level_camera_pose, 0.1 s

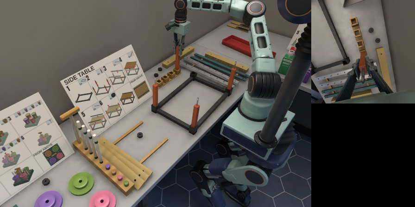R 131 722 1254, 0 100 0, -74 0 67, 19. Base. Camera 880, 0 67 74, 100 0 0
R533681564500600500426500567019 B500500500

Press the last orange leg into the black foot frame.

R533675563500600500426500567000
